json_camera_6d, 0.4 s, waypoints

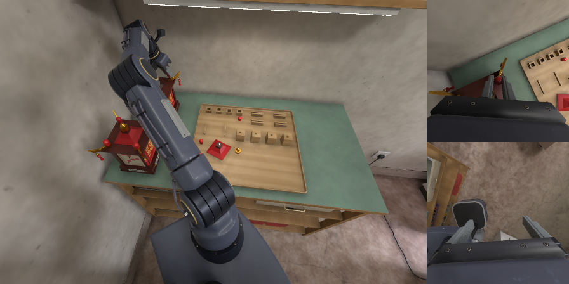R 545 467 131, 0 57 82, 47 72 -51, 110. L -212 -324 844, 25 26 93, 81 48 -34, 18. Base. Head 62 55. Camera 723, 0 -57 -82
{"right": {"position": [0.545, 0.467, 0.131], "rotation": [0.883, -0.384, 0.271, 0.470, 0.723, -0.507], "gripper": 0.110}, "left": {"position": [-0.212, -0.324, 0.844], "rotation": [0.536, -0.839, 0.090, 0.807, 0.479, -0.344], "gripper": 0.018}, "base": [0.000, 0.000, 0.000], "head": [1.081, 0.959]}

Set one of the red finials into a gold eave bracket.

{"right": {"position": [0.545, 0.467, 0.131], "rotation": [0.883, -0.384, 0.272, 0.470, 0.723, -0.505], "gripper": 0.110}, "left": {"position": [-0.211, -0.323, 0.847], "rotation": [0.538, -0.838, 0.092, 0.807, 0.481, -0.342], "gripper": 0.000}, "base": [0.000, 0.000, 0.000], "head": [1.081, 0.959]}
